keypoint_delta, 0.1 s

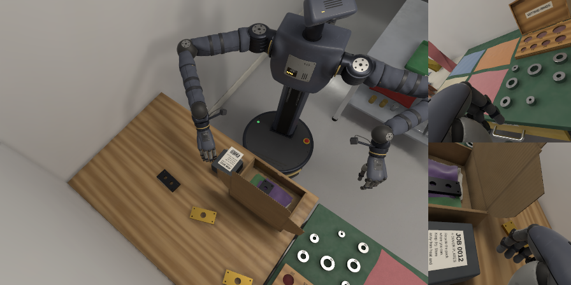R -73 1214 561, 0 100 0, 23 0 -97, 68, tips 15 5 125, 21 88 125, 4 88 125, -12 89 122, -27 89 109. L 555 1163 376, -9 98 -17, 4 18 98, 13, tips 15 -27 124, 15 -67 126, 6 -43 74, -10 -40 66, -22 -39 59. Base. Camera 1386, -4 89 44, 100 5 0

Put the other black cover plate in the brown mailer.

R464501505511500506489500493t500500500i500501500m500501500r500500500l499502500 L500500500t500500500i499501500m500500500r500500500l500500500 B500500500
